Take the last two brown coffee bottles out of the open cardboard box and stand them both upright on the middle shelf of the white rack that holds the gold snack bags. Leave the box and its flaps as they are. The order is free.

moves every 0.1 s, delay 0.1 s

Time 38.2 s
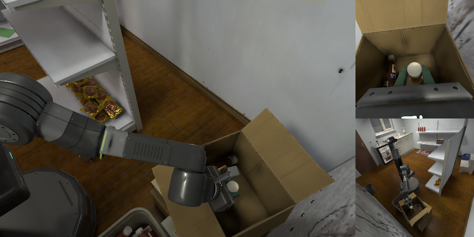C553 R543661306564572526537500407035e426573309

R490452503
R487448505
R485449506
R483450506
R483450506
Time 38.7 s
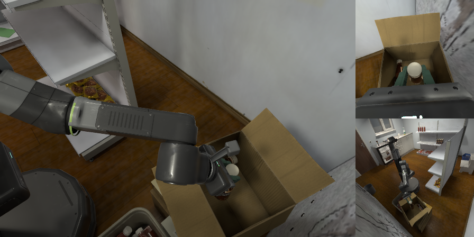C553 R537635308564572526537500407035e416558311

R483451507
R483453506
R485463505
R489473504
R494485502
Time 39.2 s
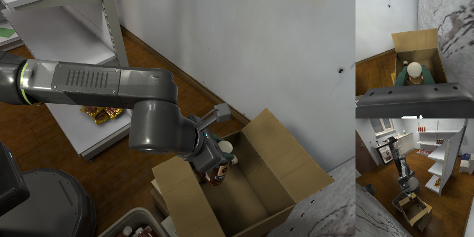C553 R529612311564572526537500407035e403544313

hold
hold
hold
R490495508499501499500
R480491516498502498500
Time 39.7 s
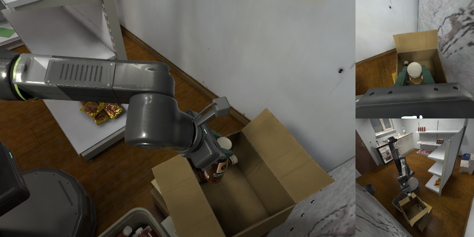C553 R528610312564572525537500407035e402543313

R470489523497503498500
R462493526496503499500
R457496529495502499500
R456497530495501499500
R455499530496500499500
